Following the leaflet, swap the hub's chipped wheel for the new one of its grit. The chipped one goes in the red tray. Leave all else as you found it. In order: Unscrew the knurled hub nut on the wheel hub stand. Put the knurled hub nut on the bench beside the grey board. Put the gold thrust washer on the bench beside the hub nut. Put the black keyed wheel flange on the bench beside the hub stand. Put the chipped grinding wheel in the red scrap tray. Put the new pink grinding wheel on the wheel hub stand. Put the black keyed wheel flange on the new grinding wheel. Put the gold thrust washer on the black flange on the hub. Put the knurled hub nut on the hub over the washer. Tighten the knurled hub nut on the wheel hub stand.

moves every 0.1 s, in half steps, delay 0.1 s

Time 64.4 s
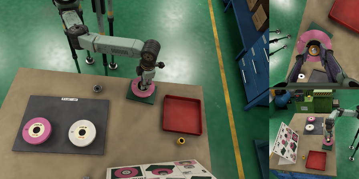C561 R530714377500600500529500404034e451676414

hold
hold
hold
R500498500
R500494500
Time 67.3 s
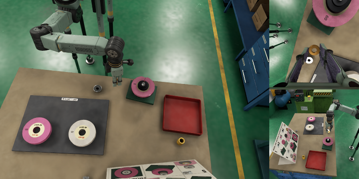C561 R494719380500600500529500404034e409677408

R498550501
R500546500
R500542500
R500536500
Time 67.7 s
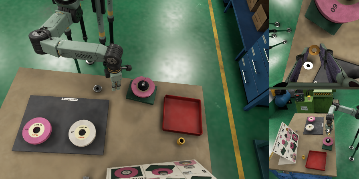C561 R493729380500600500529500404034e408682407

R498532501
R500526500
R501522502
R501518502
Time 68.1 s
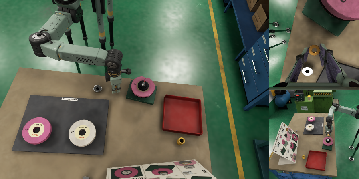C561 R493735380500600500529500404034e407684406

R500514500
R502508499
hold
R500500500
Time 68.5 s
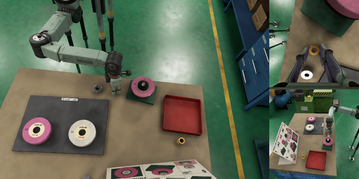C561 R493738381500600500529500404034e407685406

hold
hold
hold
R500500500500500500515
R500500500500500500512
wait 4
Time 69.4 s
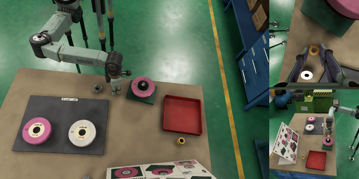C561 R493738381500600500529500404034e407685406

hold
hold
hold
hold
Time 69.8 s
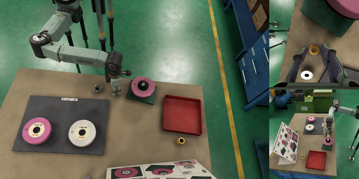C561 R493738381500600500529500404046e407685406

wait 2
R502496499500500500526
R502488499
R502478499
R499466498
R500454500
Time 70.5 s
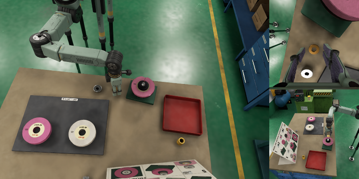C561 R493735380500600500529500404065e408683407

R503444501
R503434501
R504432500
R511434500
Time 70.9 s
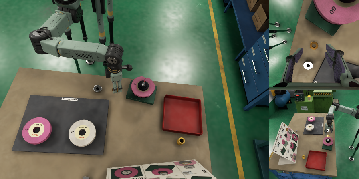C561 R494722380500600500529500404072e410677408

R519440499
R529448497
R540460497
R550468496
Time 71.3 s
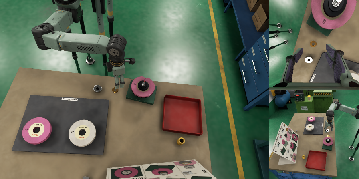C561 R498710380500600500529500404072e418672409

R555480493
R564486492
R570492492
R572494493
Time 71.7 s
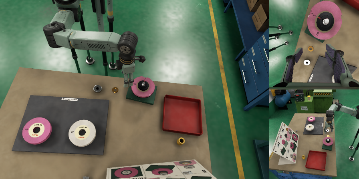C561 R511706379500600501529501404072e433671411

R571496494
R562500493
R551508493
R538518494
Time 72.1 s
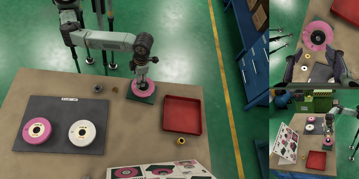C561 R525706377500600501529501404072e448672414

R528524495
R516528498
R510532498
R504532500
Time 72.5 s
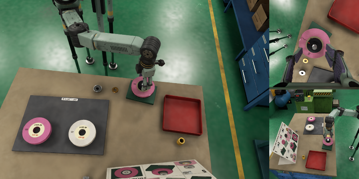C561 R530711377500600500529500404072e452675414

R503528501
R500524500
R500520500
R500514500
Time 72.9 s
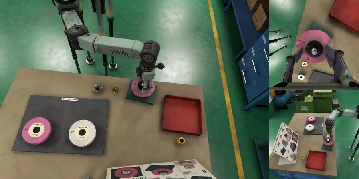C561 R530716377500600500529500404072e450677413

R500508500
R500504500
hold
hold
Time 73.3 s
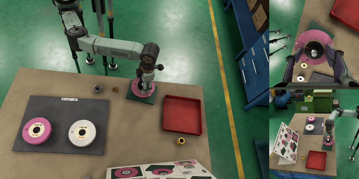C561 R530718377500600500529500404072e450678412

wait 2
R500498500
R499498498500500500460
R499498498500500500460
R500498500500500500460
R500500500500500500460
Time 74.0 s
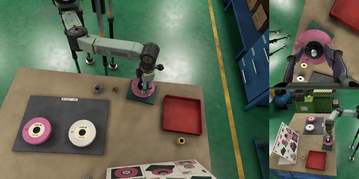C561 R530718376500600500529500404062e450678413

R500500500500500500460
R500500500500500500490
R500500500500500500490
R500500500500500500490
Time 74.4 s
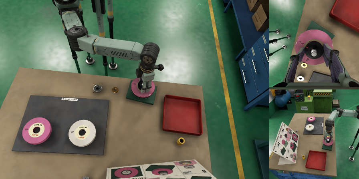C561 R530718377500600500529500404056e450678413

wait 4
R500498500
R500496500
R500492500
R500488500
R500486500
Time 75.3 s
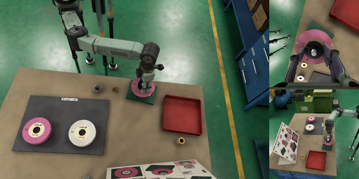C561 R530717376500600500529500404056e450677413

R500482500
R500476500
R500474500
R500472500
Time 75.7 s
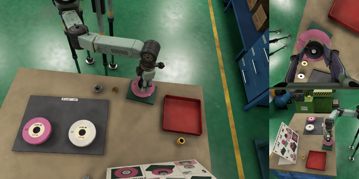C561 R530712376500600500529500404056e452675414

R499472503
R500474500
R500482500
R499490498
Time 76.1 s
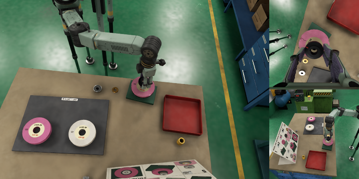C561 R530708376500600500529500404056e453673416

hold
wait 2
R497500499
R492498495
R483498489
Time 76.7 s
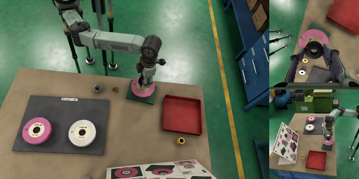C561 R530707376500600500529500404056e453673415

R476498483
R469500476
R463500471
R453500462
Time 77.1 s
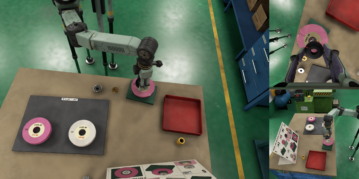C561 R526707373500600500529500404056e450673414

R450500459
R445502457
R445504457
R451506461
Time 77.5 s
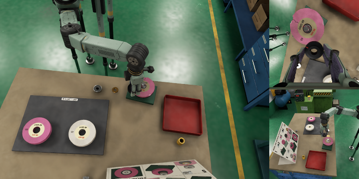C561 R514708363500600500529500404056e441674411

R456512465
R463520471
R470528477
R476538483
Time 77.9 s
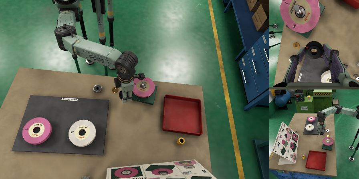C561 R505712357500600500529500404056e435676409

R482546488
R491550493
R494552496
R497548499
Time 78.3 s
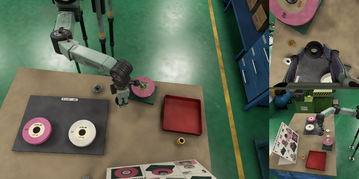C561 R502722354500600500529500404056e431681407

R500544500
R500540500
R500536500
R498532501
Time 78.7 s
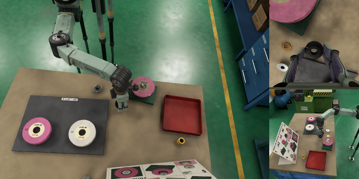C561 R502731354500600500529500404056e428685405

R498526501
R500520500
R500516500
R500512500
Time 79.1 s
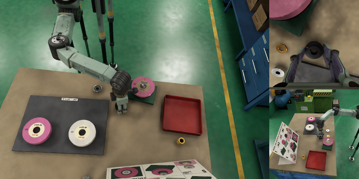C561 R501737354500600500529500404056e427687405

R500506500
R501502502
hold
hold
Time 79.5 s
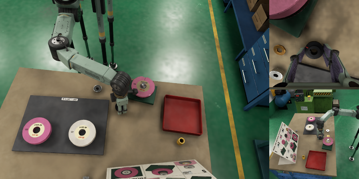C561 R501738354500600500529500404056e427688405

hold
R500500500500500500514
hold
hold
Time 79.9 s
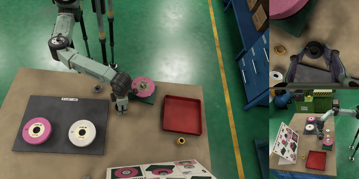C561 R501738354500600500529500404063e427688405

hold
hold
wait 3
R500492500
R500482500
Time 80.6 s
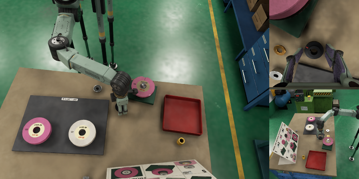C561 R501738354500600500529500404070e427688405

R500466500
R500454500
R500444500
R500440500500500500473
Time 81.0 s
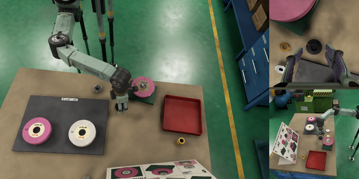C561 R501729354500600500529500404070e429683406

R501442502
R499446503
R497454503
R497460503
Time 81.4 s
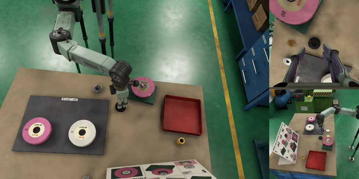C561 R501717355500600500529500404047e431678408

R500470504499500492500
R501480504497500482500
R501486502496500478500
R501488504496500478500
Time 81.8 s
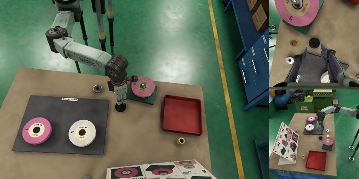C561 R501712355510599498529495404043e425677408

R505486507495500472500
R505482509495502465500
R504480509496506463500
R507480512498508462500
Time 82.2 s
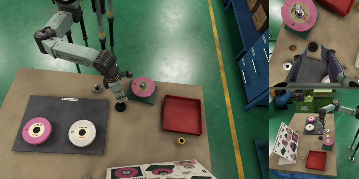C561 R502709357532594494525485404043e410680407

R508482514501508463500
R506482515501510465500
R506482515502510467500
R507482519505510468500
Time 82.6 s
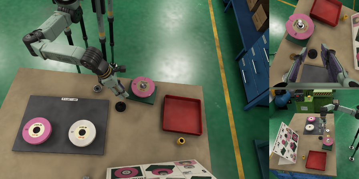C561 R504705360554584491514480403043e397686408

R507484519507512469500
R507488519507512469500
R507488519507512469500
R507490519510512470500
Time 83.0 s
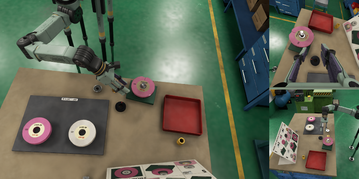C561 R505702364570570489501483401043e388694410

R508490520513510472500
R511492522514512471500
R511492522514512471500
R511492522514512471500
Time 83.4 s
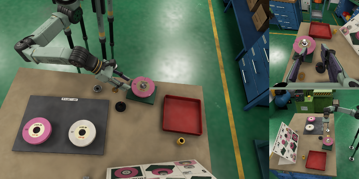C561 R507700369583555488490494401043e382702411

R509494522515512473500
R510496526518512474500
R510496526520512473500
R511498523520512473500
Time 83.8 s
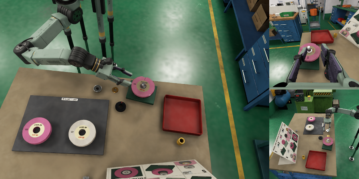C561 R509699374591540486481509402043e377710414

R509500524521512472500
R509498524522512474500
R509500522523512476500
R511502523523512476500e489532511
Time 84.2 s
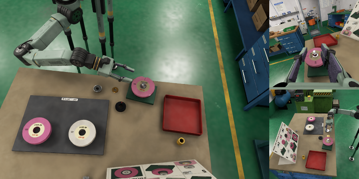C561 R511699379595525482476528407043e373717416

R511502523523512476500
R509502524525512475500
R508502525525512475500
R510504526525510477500
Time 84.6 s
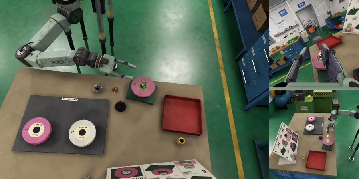C561 R513699384597511477474548416043e372725418

R510506526526512479500
R511508522526512479500
R499502498500500500500
hold
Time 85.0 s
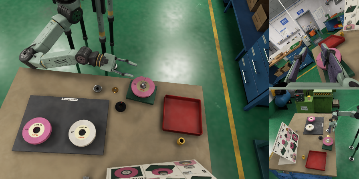C561 R514699386597508475475554420043e373730420

R500502500500500500500
hold
hold
R500504494e493482498
Re478440498
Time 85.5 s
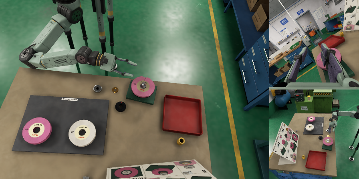C561 R514699386596508475475554420043e373730419

R498502494
hold
hold
hold
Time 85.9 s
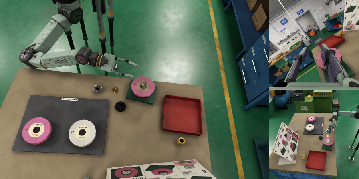C561 R514699386597508475475554420043e373730419

hold
R498504494
hold
hold
R496502495
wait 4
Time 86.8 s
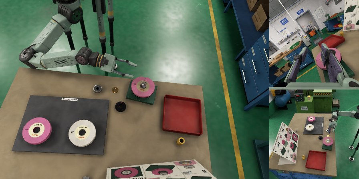C561 R514700385597508475475554420043e373730419

hold
R496504495
hold
R496502495
R499502496502500499500 B496500501
R499502496500500500500
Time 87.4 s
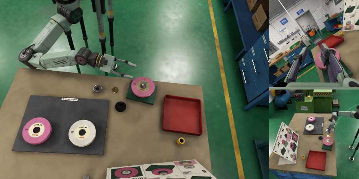C561 R513700385596508475475553419043e373729419

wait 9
R499502498
hold
hold
hold
hold
R499502498
hold
hold
hold
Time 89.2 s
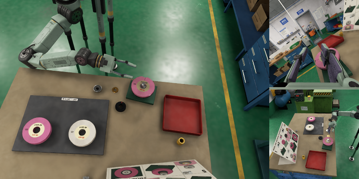C561 R513700384596508475475553419043e373729420

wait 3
Re491480499
hold
Re489472500
hold
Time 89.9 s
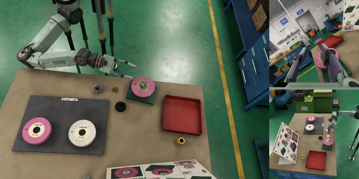C561 R513700384597508475475554420043e371725419

hold
hold
hold
hold
R504498505501498497500
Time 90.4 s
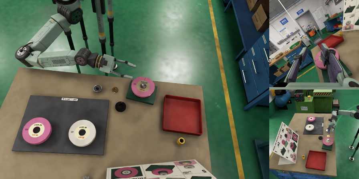C561 R513700384597508475475554419043e371724420

R511494517502494495500
R522486534503488492500e508492493
R531478552506482487500e511484489
R538472569511478483500e514478486
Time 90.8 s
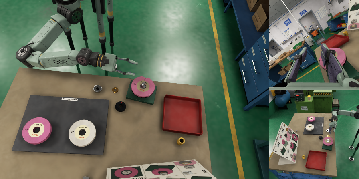C561 R517697391598503483484557419043e372723418

R540466581515474477500e518480485
R540456587518472474500e525480482
R537448589521472470500e529474480
R535442589526472468500e529468476
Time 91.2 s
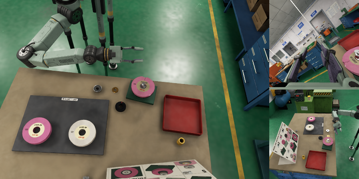C561 R525688408599486501511567427043e377719414

R529440581532474466500e536468477
R524442568538480466500e541466478
R521448548543488466500e541466478
R519456527548494468500e545468478
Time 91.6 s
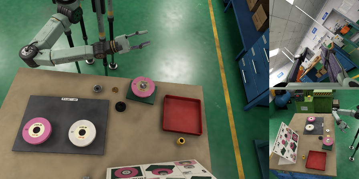C561 R531676422592461508538578450043e385711410

R519468505550502474500e550466479
R518486486552512480500
R518512469551520489500
R516532457550526496500e553450488
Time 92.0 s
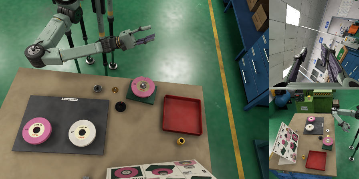C561 R535673420584448485548585477043e396707406

R512552453546534503500e554434490
R503568452542540509500e555444492
R494584453538542515500e555464493
R483588455532544522500e551462497
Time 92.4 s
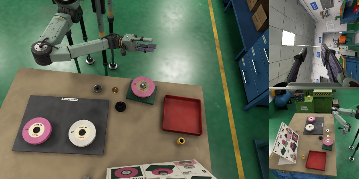C561 R535687410578463449539592493043e406696404

R473586463525544525500e547462499
R462582470519542527500e543470500
R456576476515540528500e539470502
R455564483513536527500e537478503
